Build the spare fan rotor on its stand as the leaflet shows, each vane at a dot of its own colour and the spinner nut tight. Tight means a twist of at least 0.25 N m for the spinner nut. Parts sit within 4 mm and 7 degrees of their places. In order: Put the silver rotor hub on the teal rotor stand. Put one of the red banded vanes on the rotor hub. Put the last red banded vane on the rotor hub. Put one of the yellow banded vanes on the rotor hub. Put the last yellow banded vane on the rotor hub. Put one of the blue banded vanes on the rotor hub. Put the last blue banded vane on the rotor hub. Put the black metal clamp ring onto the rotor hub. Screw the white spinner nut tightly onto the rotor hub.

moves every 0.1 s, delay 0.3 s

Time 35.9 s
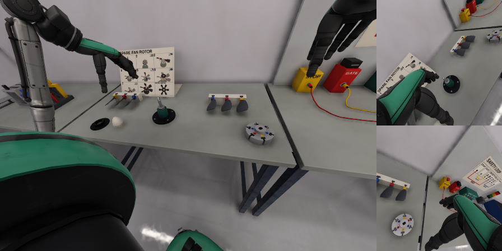C542 R574535332500600500559500581096t515488623i521606624m504606625r487607622l472604602e596520242 L439542352500600500442500418096t515512623i521394624m504394625r487393622l472396602e401564297 E537534

hold
B501503502
B503510507
R499500501 B506521513
L497502503 B508532520
B511542527
B513550533
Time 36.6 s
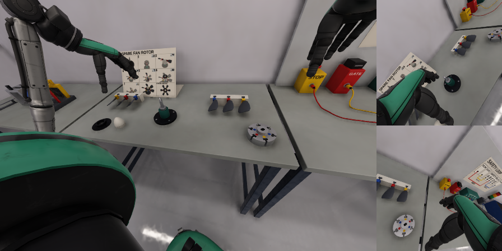C542 R574535332500600501559500581096t515488623i521606624m504606625r487607622l472604602e596520242 L438542352499600501442500418096t515512623i521394624m504394625r487393622l472396602e401564298 E537534

B515557537
B515563540
B516567542
B517568543
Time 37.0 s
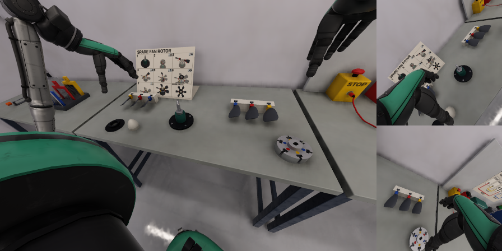C542 R574535332500600500559500581096t515488623i521606624m504606625r487607622l472604602e596520242 L438542352500600501442500418096t515512623i521394624m504394625r487393622l472396602e400564297 E537534

B517568544
B516566542
B515562539
B514556536
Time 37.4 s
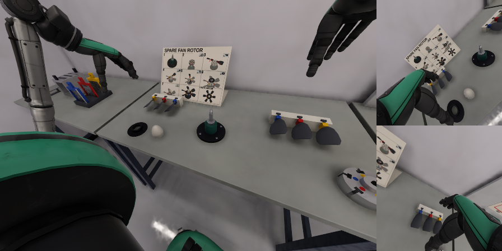C542 R574535332500600500559500581096t515488623i521606624m504606625r487607622l472604602e599520237 L438542352500600500442500418096t515512623i521394624m504394625r487393622l472396602e404564295 E537534

B513548532
B511540526
B508530519
B505519512
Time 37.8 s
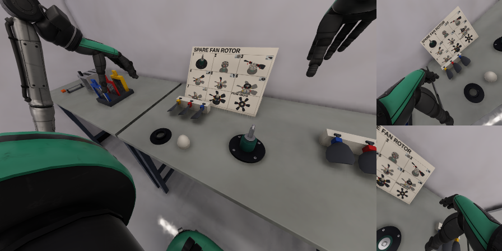C542 R574535332500600500559500581096t515488623i521606624m504606625r487607622l472604602e598520238 L439542352500600500442500418096t515512623i521394624m504394625r487393622l472396602e404564296 E537534

B502508506
hold
hold
hold
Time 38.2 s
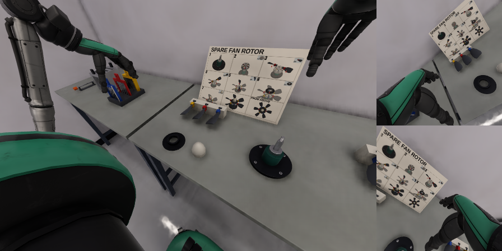C542 R574535332500600500559500581096t515488623i521606624m504606625r487607622l472604602e597520241 L439543352500600500442500418096t515512623i521394624m504394625r487393622l472396602e402564296 E537534

hold
hold
hold
hold
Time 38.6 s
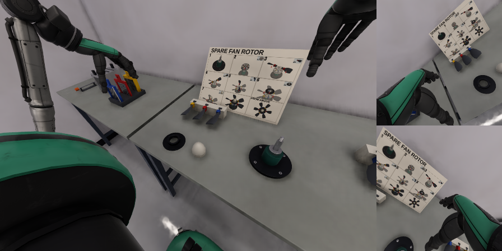C542 R574535332500600500559500581096t515488623i521606624m504606625r487607622l472604602e596520242 L438542352500600501442500418096t515512623i521394624m504394625r487393622l472396602e400564297 E537534

E498500
E482502
E452506
E418510
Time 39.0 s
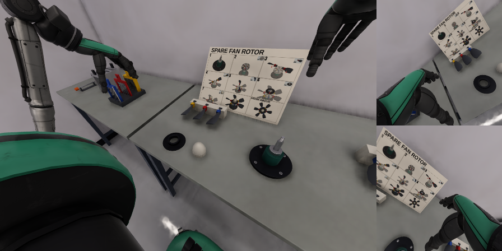C542 R574535332500600500559500581096t515488623i521606624m504606625r487607622l472604602e596520242 L438542352500600500442500418096t515512623i521394624m504394625r487393622l472396602e401564297 E537534

E393514
E385515
E398513
E429509
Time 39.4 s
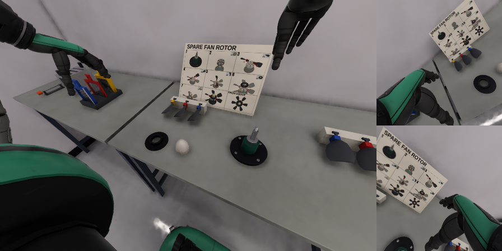C544 R558534341500600500546500589096t515488623i521606624m504606625r487607622l472604602e593519256 L421541342500600500455500411096t515512623i521394624m504394625r487393622l472396602e391563281 E528535

hold
hold
hold
hold
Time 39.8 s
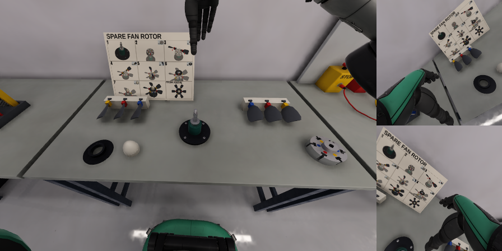C549 R506533355500600500505500600096t515488623i521606624m504606625r487607622l472604602e573517291 L381540298500600500496500400096t515512623i521394624m504394625r487393622l472396602e379561231 E503539

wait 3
R500496499e501494498 L500496499
R500488498e502482494 L500489498e501493503
R500478498501500500500e501471491 L500480498501500500500e502485503
R500471498e500465489 L500474498e501477501
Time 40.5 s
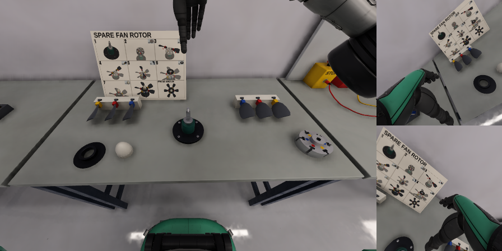C549 R499532355500600500500500600096t515488623i521606624m504606625r487607622l472604602e569517295 L377539291500600500501500400096t515512623i521394624m504394625r487393622l472396602e379561224 E500539

R501471498e498465489 L501472498e500474500
R500476499e498470491 L500476500e501476500
R500479501e498472492 L500478501e501478500
R500482501e498475493 L500480501e501480499
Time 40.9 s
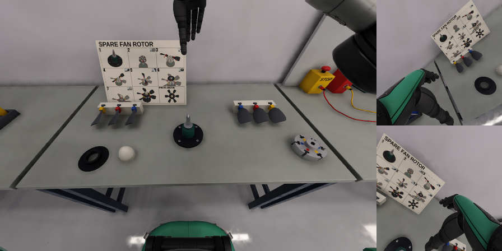C548 R499532356500600501499499600096t515488623i521606624m504606625r487607622l472604602e569512294 L377539293500600501502501400096t515512623i521394624m504394625r487393622l472396602e379560227 E500539

R500481501e498476493 L500481501e501480500
R500481500e498477494 L500482501e502481499
R500482501e498476494 L500481500e502481499
R501486501e499478494 L501484500500500500500e503483499
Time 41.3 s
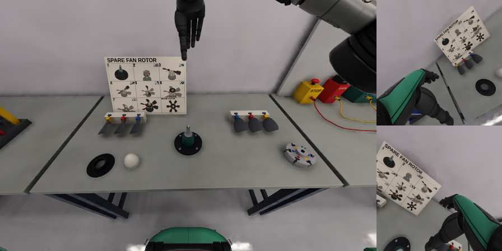C545 R499532361500600501500499600096t515488623i521606624m504606625r487607622l472604602e568511295 L377540298500600501501501400096t515512623i521394624m504394625r487393622l472396602e379561232 E500539

R500493501e500484496 L501492501e503489499
R500499501499500500500 Le502496500
R500502501 L500501501
R500500501
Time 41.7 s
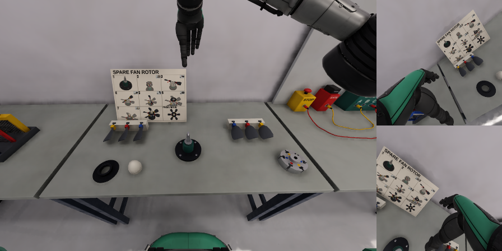C543 R499535365500600501499499600096t515488623i521606624m504606625r487607622l472604602e567512297 L377542302500600501501501400096t515512623i521394624m504394625r487393622l472396602e380565236 E500539

hold
hold
hold
Ri501500500r500489501l500498501
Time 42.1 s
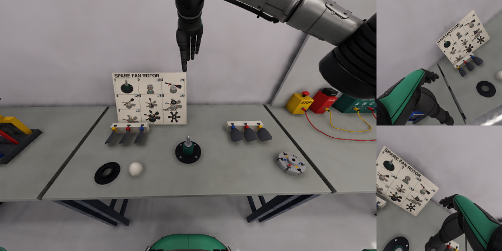C543 R499537366500600500499500600096t515488623i521606624m504606625r487607622l472604602e567513297 L377544303500600501501501400096t515512623i521394624m504394625r487393622l472396602e381566236 E500539

Ri502500500m501500500r500458494l502476507
Ri502500500m502500500r502437467l506446496
Rm502500500r503449447l507439468
Rr502476456l505461455
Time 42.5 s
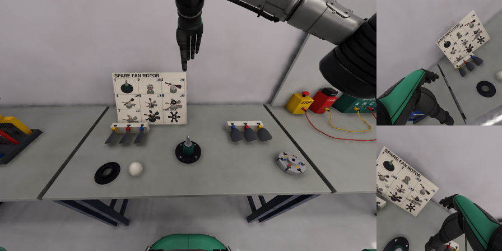C543 R499537366500600500499500600096t515488623i521606624m504606625r487604622l472604603e567513297 L377544303500600501501501400096t515512623i521394624m504394625r487393622l472396602e381566237 E500539

Rl501489465
Rr500500496l500501484
Rr500500498l500501494
Rr500501496l501500497
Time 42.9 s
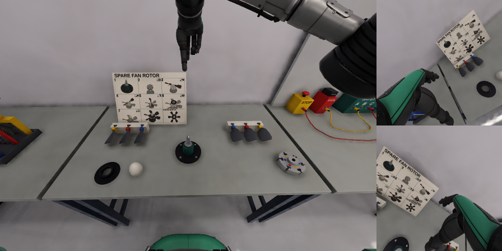C543 R499537366500600500499500600096t515488623i523606624m506606625r490540580l478541587e567513297 L377544303500600501501501400096t515512623i521394624m504394625r487393622l472396602e381566237 E500539

R497502499500499502500
R493506497499497504500r500500498
R488510495497494507500r500500499
R482513493496492510500e506510502
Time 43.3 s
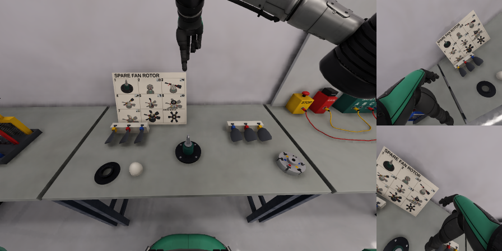C543 R499537366500600500499500600096t515488623i523606624m506606625r490539569l478539561e567513297 L377544303500600501501501400096t515512623i521394624m504394625r487393622l472396602e381566237 E500539

R477515490495490513500e507510502
R473516487494489516500e509514502
R470515483493488520500e512520502
R468513479492487524500e514524502
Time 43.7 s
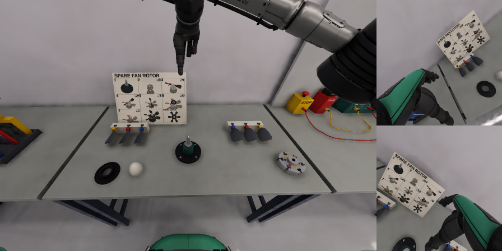C543 R493541364491600496492503600096t515488623i523606624m506606625r490540566l479539560e569516298 L377544303500600501501501400096t515512623i521394624m504394625r487393622l472396602e381566237 E500539

R467508475491487527500e515525501
R467504472490488530500e514529501 L500500500499500500500
R469495471489490534500e516531499
R474487472488492537500e519533496 L500499500
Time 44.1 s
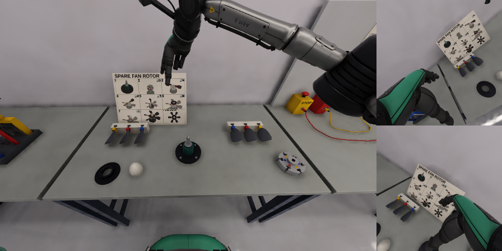C543 R480547357467593483473508596096t515488623i523606624m506606625r490540566l479539560e573523299 L377544303500600501501501400096t515512623i521394624m504394625r487393622l472396602e381566237 E500539

R482480474486496540500e520535494
R490469479483500543500e520537491
R499452487474504547500e516538490
R511436500462506551500e509538490
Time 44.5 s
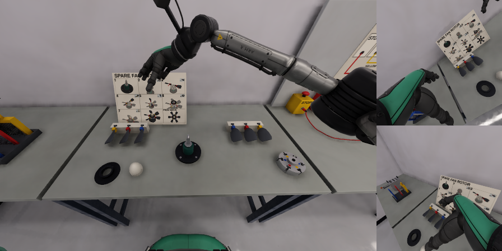C543 R466545344434565463456506590096t515488623i523606624m506606625r490540566l479539560e580535299 L377544303500600500501500400096t515512623i521394624m504394625r487393622l472396602e380565236 E500539

R526428516451506553500e503538491
R543430533444504554500e499537491
R560445546441502555500e497537490
R574464557440500556500e497537487
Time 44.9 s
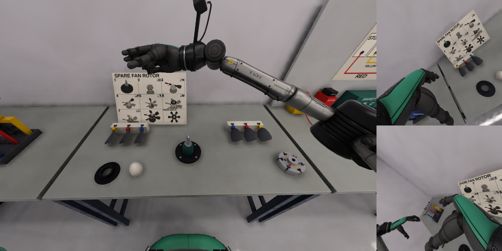C543 R463523338411498455455510589096t515488623i523606624m506606625r490540566l479539560e586549295 L377544303500600500501500400096t515512623i521394624m504394625r487393622l472396602e380566237 E500539

R584489563439499556500
R587515563439497556500
R586539559441496557500
R581559550442496556500e495536478
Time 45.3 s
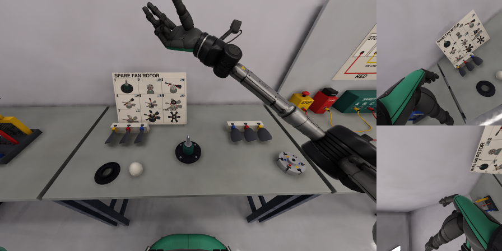C543 R482498354437423490443537573096t515488623i523606624m506606625r490540566l479539560e586563291 L377544303500600500501500400096t515512623i521394624m504394625r487393622l472396602e381565237 E500539

R573575538444495556500e496534477
R561585524446495555500e497531475
R550590510449495553500e497529474
R545591496451496550500e499526472
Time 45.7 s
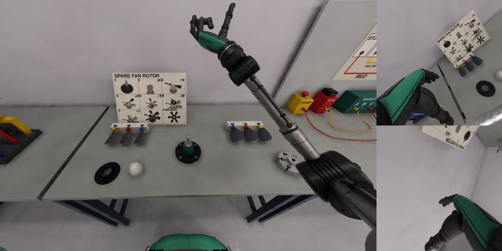C543 R520506383503423563412528538096t515488623i523606624m506606625r490540566l479539560e586577283 L377544303500600500501500400096t515512623i521394624m504394625r487393622l472396602e380566237 E500539

R556598484451501543500e507523467
R578601471452508532500e519517462
R593596457454511521500e529509459
R593581445458510515500e532502459
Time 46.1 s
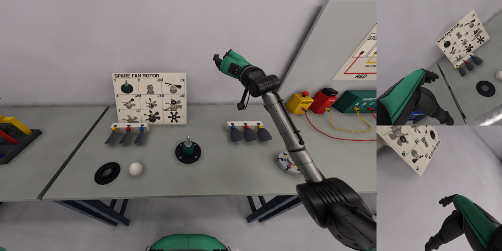C543 R548550393525513596407474528096t515488623i523606624m506606625r490540566l479539560e586588272 L377544303500600500501500400096t515512623i521394624m504394625r487393622l472396602e380566237 E500539

R582562437463509512500e530496462
R569545435467507511500e528492465
R557530436471506510500e525490470
R547518440475505509500e522488474
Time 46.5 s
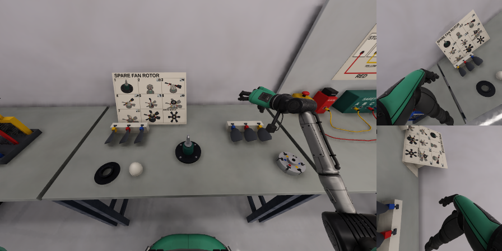C543 R582591375519575564423471557096t515488623i523606624m506606625r490540566l479539560e596593256 L377544303500600500501500400096t515512623i521394624m504394625r487393622l472396602e380565236 E500539

R538509446479503508500e519487477
R530502453482502506500e517487482
R524498460485501505500e515488486
R518496468488501504500e512489489
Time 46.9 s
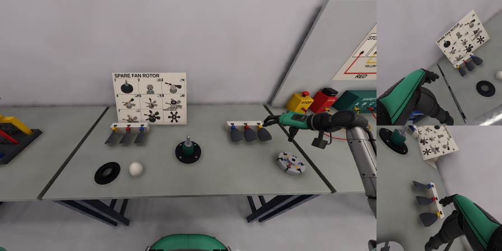C543 R606607348510596527432487572096t515488623i523606624m506606625r490540566l479539560e607590242 L377544303500600500501500400096t515512623i521394624m504394625r487393622l472396602e380566237 E500539

R514495476491501503500
R509496483493500502500
R505497490
hold
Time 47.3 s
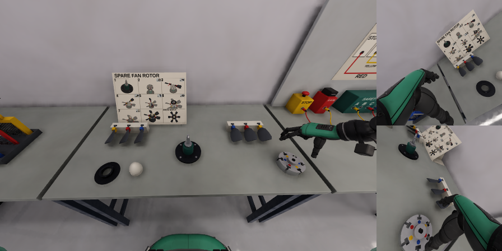C543 R616607330502600506434496575096t515488623i523606624m506606625r490540566l479539560e612585235 L377544303500600500501500400096t515512623i521394624m504394625r487393622l472396602e380565237 E500539

hold
hold
hold
R501502500t500503501i500494501m500497500
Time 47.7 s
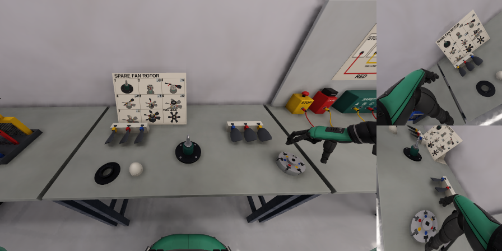C543 R618606325500600500434500575096t515488623i523606624m506606625r490540566l479539560e614584234 L377544303500600500501500400096t515512623i521394624m504394625r487393622l472396602e380566237 E500539

R501505500t500508501i500489501m500492500
R500509500t500512501i501486501m500488500
R500512501t500512500i501488500m500488500
R500513501t500511500i500490500m500488500
R500512501t500506500i500496500m500490500
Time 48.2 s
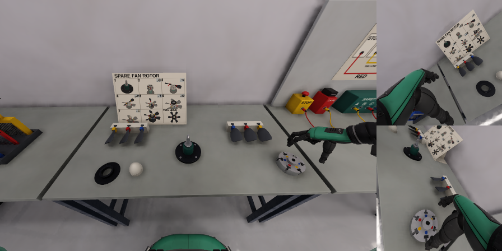C543 R618607325500600500434500575091t515493624i523597625m506601625r490540566l479539560e614584234 L377544303500600500501500400096t515512623i521394624m504394625r487393622l472396602e380566237 E500539

R500512500t500506500i500497500m500495500
R501512500t500505500m500499500
R501512501t500514500i499493500m500496500r500501498l500500498
R501512501t500503500i500499500m500498500r500501500l500500499
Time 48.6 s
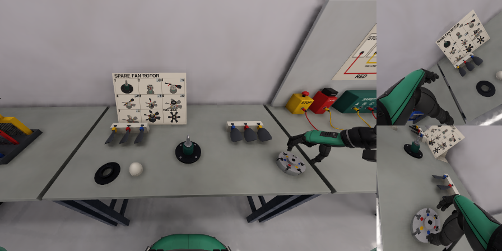C543 R618613325500600500434500575066t515505624i524586626m506586625r490540566l479539560e613585233 L377544303500600500501500400096t515512623i521394624m504394625r487393622l472396602e380566237 E500539

R500512501t500498500i500501500m500499500
R500512501499501500500r500500501l500500501
R500510501
R501507500500500500500
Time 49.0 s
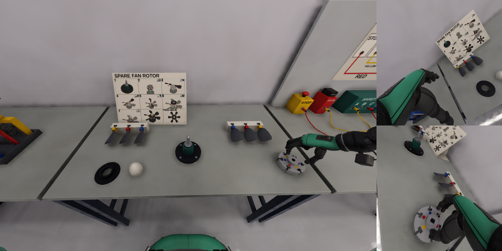C543 R619618325500600500434500575054t515514624i523582626m506584625r490540565l479539559e611587233 L377544303500600500501500400096t515512623i521394624m504394625r487393622l472396602e380566237 E500539

R500504500
R500501500
hold
hold
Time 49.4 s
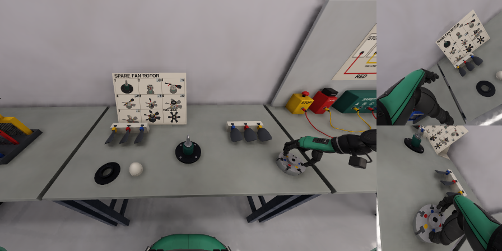C543 R619622326500600499434500575060t515509624i524584626m506584625r490540566l478539560e611587233 L377544303500600500501500400096t515512623i521394624m504394625r487393622l472396602e380566237 E500539

hold
R500500500
R500502500
R500504500
R499506500
R499506500
R499505500501500500500
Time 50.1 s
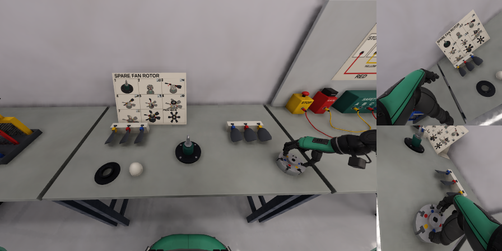C543 R619622326500600500434500575060t515509624i524584626m506584625r490540566l478539560e611588233 L377544303500600500501500400096t515512623i521394624m504394625r487393622l472396602e380566237 E500539

hold
hold
hold
R500500500t500502500i500499500m500499500
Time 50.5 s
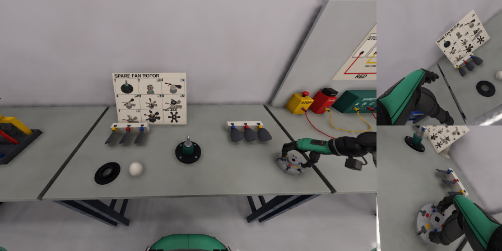C543 R619624326500600500434500575060t515509624i524584626m506584625r490540566l478539560e610588232 L377544303500600500501500400096t515512623i521394624m504394625r487393622l472396602e380566237 E500539

Rt500506500i500495500m500495500
hold
Rt500505500i500495500m500495500
Rt500504500i500495500m500495500
Rt500504500i500495500m500495500
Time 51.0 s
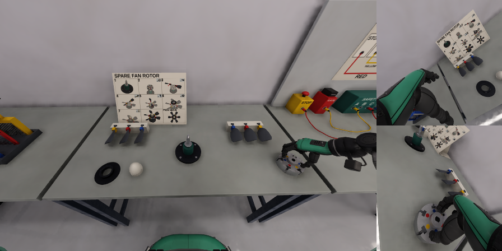C543 R618625326500600500434500575057t515511624i524583626m506583625r490540566l478539560e610588232 L377544303500600500501500400096t515512623i521394624m504394625r487393622l472396602e380566237 E500539

Rt500504500i500495500m500495500
Rt500504500i500494500m500495500
Rt500504500i500494500m500495500
Rt500504500i500494500m500495500
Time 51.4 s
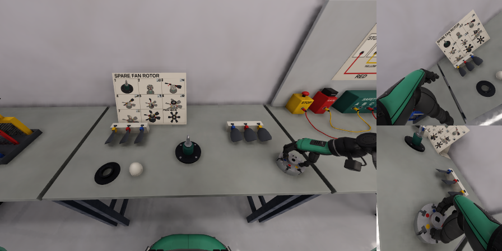C543 R618625326500600500434500575043t515518624i524575626m506575625r490540566l478539560e610588232 L377544303500600500501500400096t515512623i521394624m504394625r487393622l472396602e380566237 E500539

Rt500501500i500498500m500499500
Rt501515497i499492498m500493498r500500498l501500499
Rt502528492i498486496m500488495r500500497l501500497
Rt503535487i498482494m500483493
Rt503534488r500500497l501500497
Rt503535487i498481494m499482493r500500497l501501497
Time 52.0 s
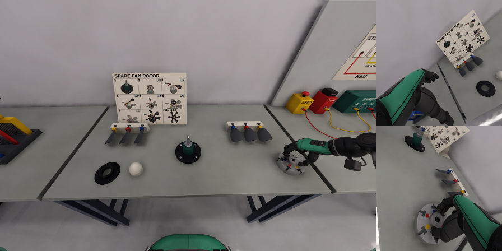C543 R618625326500600500434500575034t515522624i524570626m506570625r490540565l479539559e610588232 L377544303500600500501500400096t515512623i521394624m504394625r487393622l472396602e380566237 E500539

hold
Rr500500497l500500498
Rl500500498
hold
Rr500501497l500501498
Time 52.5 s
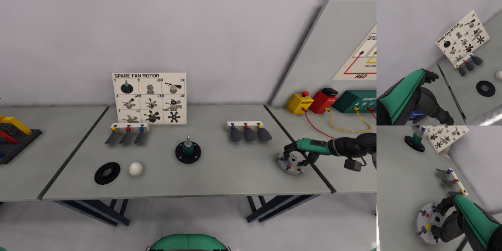C543 R618625326500600500434500575032t516523624i525570625m505570625r490540560l479540554e610589232 L377544303500600500501500400096t515512623i521394624m504394625r487393622l472396602e380566237 E500539

hold
hold
hold
Rr500501499l500501499
R500499501
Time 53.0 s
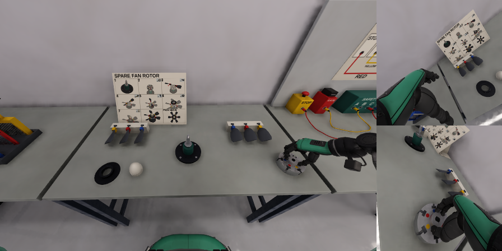C543 R618625326500600500434500575032t516523624i525570625m505570625r490541557l478541551e610589232 L377544303500600500501500400096t515512623i521394624m504394625r487393622l472396602e380566237 E500539

hold
Rr499502499
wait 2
R500491500
R500482500
R499470501500500500500
R495462501
R489462503500502500500
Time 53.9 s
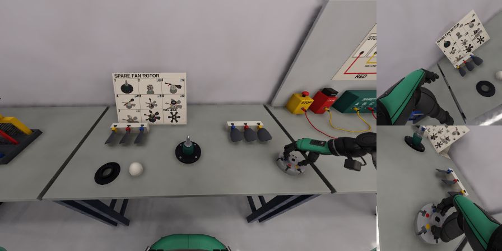C543 R618624326500600500434500575032t516523624i525570625m505570625r490543556l478542551e610588232 L377544303500600500501500400096t515512623i521394624m504394625r487393622l472396602e380566237 E500539

R482469504500504500500
R474477505500507500500
R468482506500508500500
R464485507500509500500
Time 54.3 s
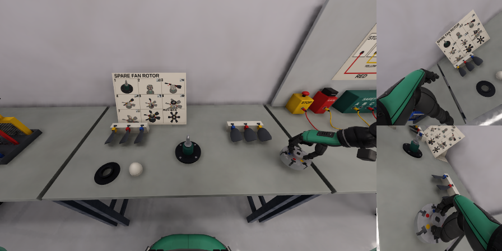C543 R617613326500600500434500575032t515523624i525569625m505570625r490543555l478542551e612586234 L377544303500600500501500400096t515512623i521394624m504394625r487393622l472396602e380565236 E500539

R462486507500509500500i496480494m501483493
R462486508500510501500
R462487508500509501500
R462487508501509500500
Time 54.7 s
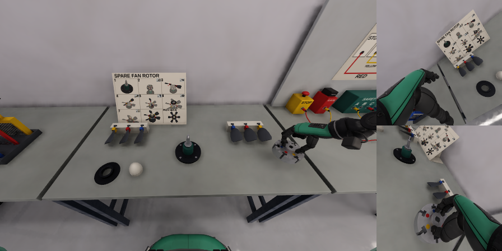C543 R604604329500600500443500582032t515523624i525570625m505570625r490543555l478542551e611586234 L377544303500600500501500400096t515512623i521394624m504394625r487393622l472396602e380565236 E500539

R461486507501509500500
R461486507500509500500
R461487507500509501500
R462487507501509501500
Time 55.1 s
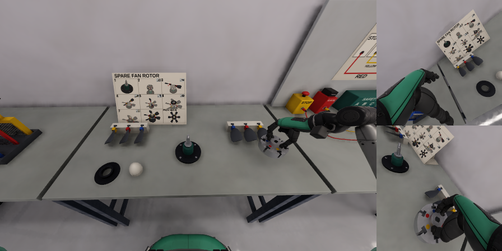C543 R589600332500600500455500589032t515523624i524570625m506570625r490543555l478542551e609588238 L377544303500600500501500400096t515512623i521394624m504394625r487393622l472396602e380565236 E500539

R462487507501509500500e487505524
R462487507500509500500
R461488507500509500500
R461490507500508500500
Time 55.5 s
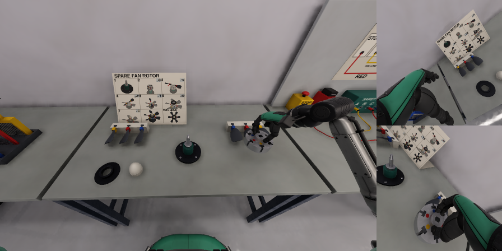C543 R574596335500600500466500594032t515523624i524570625m506570625r490543555l478542551e607589245 L377544303500600500501500400096t515512623i521394624m504394625r487393622l472396602e380566236 E500539

R460492506500507500500
R460495505500507500500
R460496505501506500500
R460496505501505500500
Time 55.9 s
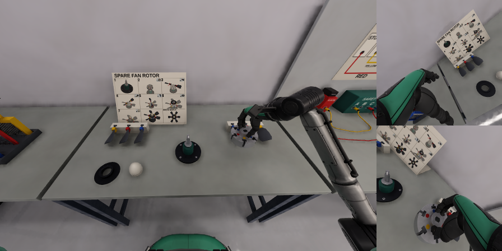C543 R557591338500600500479500598032t515523624i524570625m506570625r490543555l478542551e600590256 L377544303500600500501500400096t515512623i521394624m504394625r487393622l472396602e380565236 E500539

R460496505500505501500
R460496505500506501500
R461496505500506500500
R468497504500504500500
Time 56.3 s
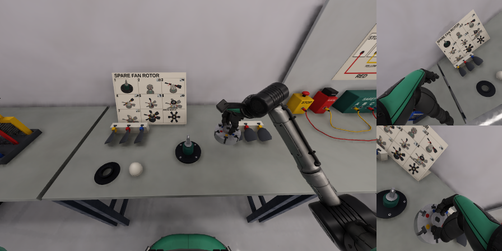C543 R540590340500600500488500599032t515523624i524570625m506570625r490543555l478542551e590591266 L377544303500600500501500400096t515512623i521394624m504394625r487393622l472396602e380565236 E500539

R477497503500503500500
R489497501
hold
R500498499
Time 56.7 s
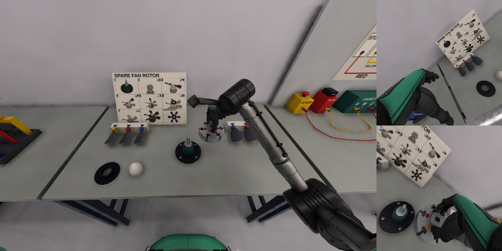C543 R525590342500600500496500600032t515523624i524570625m506570625r490543555l478542551e579590274 L377544303500600500501500400096t515512623i521394624m504394625r487393622l472396602e380565236 E500539

hold
hold
hold
R495497500
